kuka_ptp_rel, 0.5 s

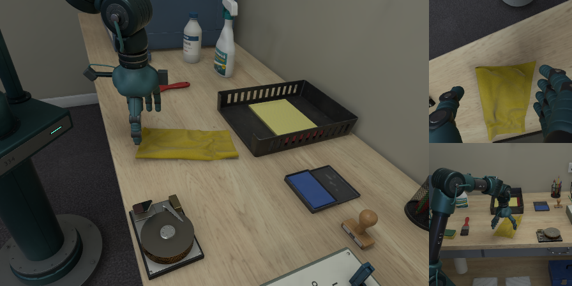R joints -4 23 100 -2 56 -109, 557 49 84, 2 2 -100, -42 91 2, 114, tips 0 -67 145, 35 64 147, 12 65 147, -12 65 147, -35 64 147. Camera 897 -433 483, -23 75 -62, 93 36 9

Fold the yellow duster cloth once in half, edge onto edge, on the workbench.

PTP_REL {A1 3.60, A2 4.54, A3 -1.55, A4 -11.77, A5 -7.73, A6 -8.72}
GRIP(89.1)
SET_thumb({thumb_x 0.0, thumb_y 8.4, thumb_z 0.5})
SET_index({index_x 0.0, index_y -8.3, index_z 0.1})
SET_middle({middle_x 0.0, middle_y -9.8, middle_z 0.1})
SET_ring({ring_x 0.0, ring_y -10.3, ring_z 0.1})
SET_little({little_x 0.0, little_y -10.1, little_z 0.1})
